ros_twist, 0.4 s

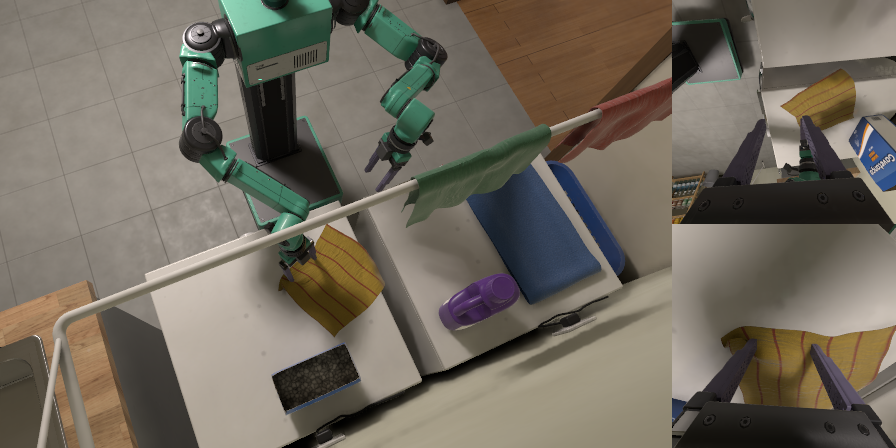R 605 -154 865, 19 8 -98, -38 92 0, 79. L 501 96 1058, 9 -37 -92, 100 3 8, 53. Camera 948 -281 2245, -29 18 -94, 40 92 6

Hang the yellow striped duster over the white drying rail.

right_twist: {linear: {x: -0.022, y: -0.129, z: -0.003}, angular: {x: -0.03, y: 0.06, z: -0.55}}
right_gripper: {position: 0.079}
left_twist: {linear: {x: 0.000, y: -0.001, z: 0.000}, angular: {x: 0.00, y: 0.00, z: 0.00}}
left_gripper: {position: 0.053}
